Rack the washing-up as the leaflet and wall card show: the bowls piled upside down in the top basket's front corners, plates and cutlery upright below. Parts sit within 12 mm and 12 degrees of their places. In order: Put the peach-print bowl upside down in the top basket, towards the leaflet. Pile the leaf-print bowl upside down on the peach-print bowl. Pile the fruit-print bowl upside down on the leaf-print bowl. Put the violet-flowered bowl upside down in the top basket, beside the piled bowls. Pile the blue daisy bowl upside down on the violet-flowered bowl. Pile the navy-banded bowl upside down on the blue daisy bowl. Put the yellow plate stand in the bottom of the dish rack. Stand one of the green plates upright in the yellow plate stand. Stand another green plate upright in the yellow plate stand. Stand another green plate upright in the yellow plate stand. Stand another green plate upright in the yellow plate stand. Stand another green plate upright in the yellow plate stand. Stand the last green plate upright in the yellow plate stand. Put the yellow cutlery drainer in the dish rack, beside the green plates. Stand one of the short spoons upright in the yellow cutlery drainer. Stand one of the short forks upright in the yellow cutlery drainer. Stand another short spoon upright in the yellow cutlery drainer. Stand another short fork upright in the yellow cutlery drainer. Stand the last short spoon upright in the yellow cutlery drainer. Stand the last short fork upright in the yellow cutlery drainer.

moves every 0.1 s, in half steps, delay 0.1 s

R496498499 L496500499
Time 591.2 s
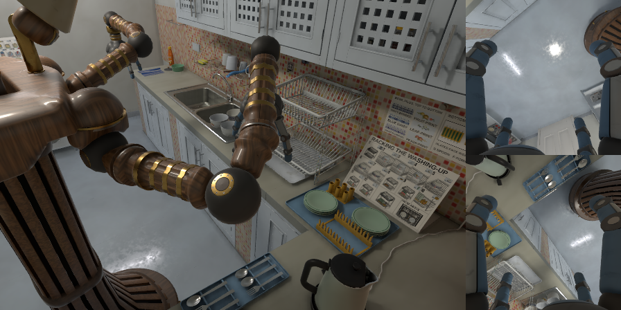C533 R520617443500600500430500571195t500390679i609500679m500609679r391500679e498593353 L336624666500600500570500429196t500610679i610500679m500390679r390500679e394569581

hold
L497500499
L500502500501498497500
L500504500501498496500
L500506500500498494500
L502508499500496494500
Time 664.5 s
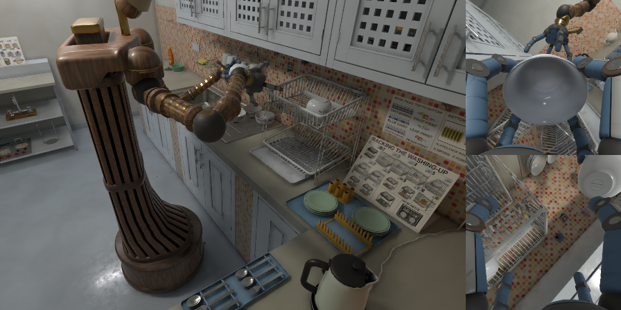C533 R533626615540538583531409527195t500392679i608500679m500608679r392500679e482613457 L509633678540481410409501459130t500578679i572500679m500428679r423500679e392696719

R442508570526494525500e533592545 Le501496508
R442508568526494525500t500499500i501500500r499500500
R440506569526494525500
R440506569526494525500t500499500i501500500m500501500
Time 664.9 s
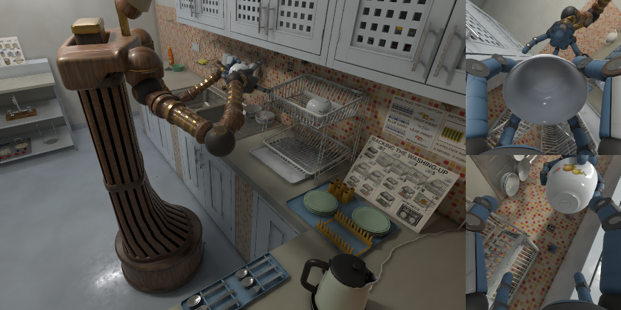C533 R521628631529528591548413511195t500391679i609500679m500609679r391500678e488636468 L509633678540481411409501459130t500578679i572500679m500428679r423500679e391696720

R444506567526494525500
R448506562523494523500e501600568
R466504536514496514500e499554539
R486500509506498504500
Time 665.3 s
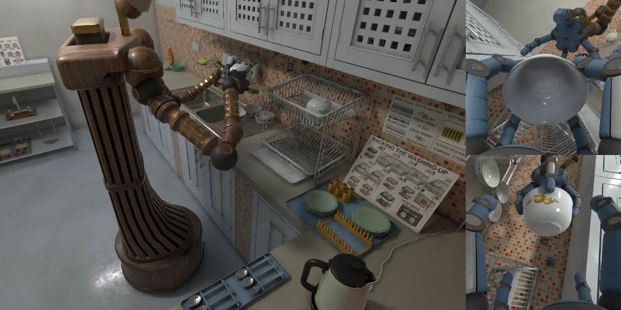C533 R509629645521516596563423499195t500390679i610500679m500610679r391500678e488657481 L509633678540481411409501459130t500578679i572500679m500428679r423500679e391696720

Lm502524497
hold
hold
hold
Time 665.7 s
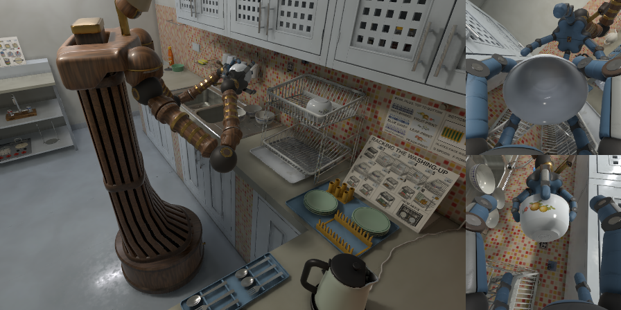C533 R509629645521515597564423498195t500390679i610500679m500610679r391500678e488657481 L509633678540481411409501459130t500578679i572500679m500428679r423500679e391696720

R504502524t500503501i496500501m500496501r504500501
R510504550499500498500t500508503i489500504m500489504r511500504
R509506560t500503501i497500501m500497501r503500501
R509504559t500509503i487500504m500486504r514500504
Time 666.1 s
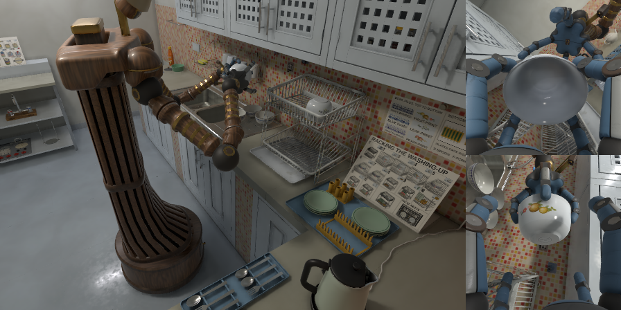C533 R510630652520515597563423499190t500395680i604500681m500604680r396500680e493659490 L509633678540481411409501459130t500578679i572500679m500428679r423500679e391696720

R509502559499502498500t500498498i504500498m500503498r497500498e531502561
R509500559t500500498i501500498m500501498r500500498e531496561
R508502557t500499498i504500497m500503497e523504564
R508504550498502501500t500502499i500500498e519506557
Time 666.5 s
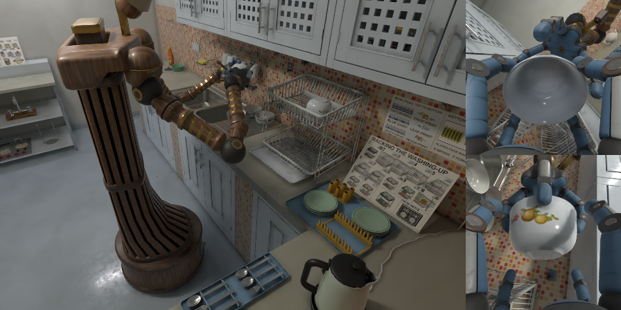C533 R513631666521516596563422499187t500396679i603500680m500603680r398500680e499659504 L509633678540481411409501459130t500578679i572500679m500428679r423500679e391696720

R504502528t500507501i493500502m500492502r508500502e510504535
Rt500501500i499500500m500500499r500500499
R497498497502500499500t500499500r499500500
Rt500500499i501500499m500501499r499500499
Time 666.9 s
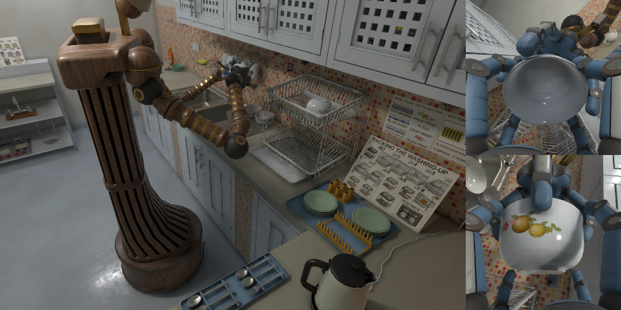C533 R514632672522517596563422499179t500400680i600500680m500599680r401500680e500660508 L509633678540481411409501459130t500578679i572500679m500428679r423500679e391696720

Rt500503500i498500499m500496500r504500500
Rt500505499i497500499r504500499
Rt500505500i497500500m500495500r504500500
R499498496i496500500m500496500r504500500
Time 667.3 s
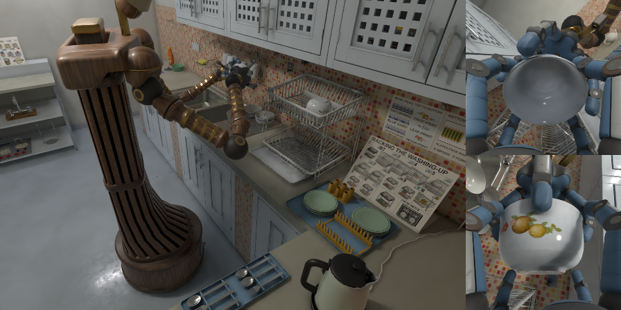C533 R514632672521516596563422499173t500404679i598500679m500596679r404500679e500660508 L509633678540481411409501459130t500578679i572500679m500428679r423500679e391696720

Ri495500500m500496500r505500500
Rt500497500m500496500
Ri496500500m500495500r504500500
Ri496500500m500495500r505500500
Ri495500500m500495500r505500500 Lm500524497r525501498
Ri495500500m500495500r505500500
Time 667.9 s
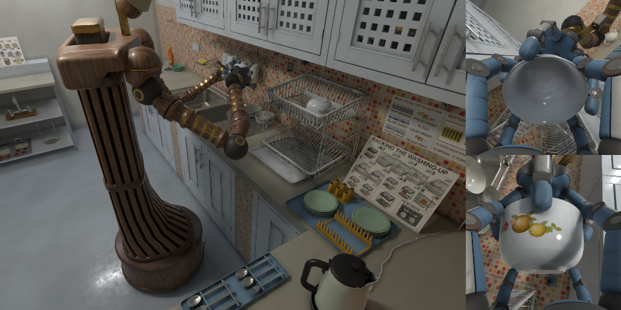C533 R514631672521516596563422499167t500401679i591500679m500588679r412500679e500660508 L509633678540481411409501459130t500578679i572500679m500428679r423500679e391696720

Ri501500500m500495500r505500500
Rm500495500r505500500
Rm500495500r505500500
Rm500495500r505500500
Rm500495500r505500500
Rm500495500r505500500
Rm500495500r505500500
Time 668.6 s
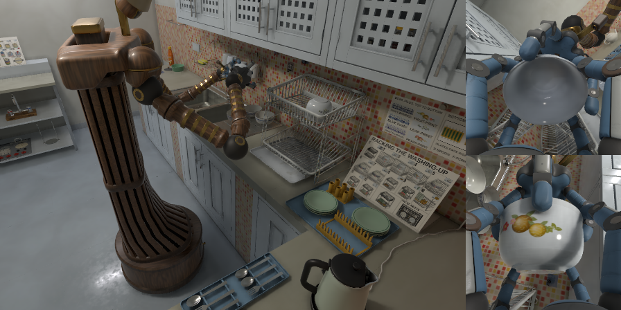C533 R514632672521516596563422499156t500401679i592500679m500577679r423500679e500660508 L509633678540481411409501459130t500578679i572500679m500428679r423500679e391696720

Rm500495500r505500500
Rm500495500r505500500
Rm500495500r505500500
Rm500495500r505500500
Rm500495500r505500500
Rm500495500r505500500
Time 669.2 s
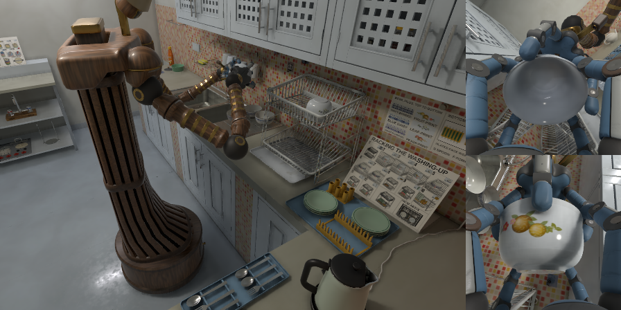C533 R514632672521516596563422499149t500401679i592500679m500570679r430500679e500660508 L509633678540481411409501459130t500578679i572500679m500428679r423500679e391696720

Rm500495500r505500500
Rm500495500r505500500
Rm500495500r505500500
Rm500495500r505500500
